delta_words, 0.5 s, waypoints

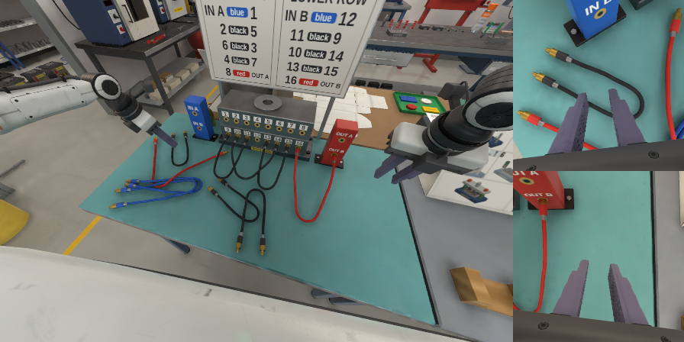R 341 357 265, 13 96 26, 90 0 -44, 30. L -331 449 496, 21 94 26, 77 1 -64, 31. Base. Head 10 52. Camera 1365, 0 79 62, 100 0 0

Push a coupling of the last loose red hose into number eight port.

R right 0 L right 90 up 3 near 18 tipaway 2 cw 13 tipright 3 close 4 E500500
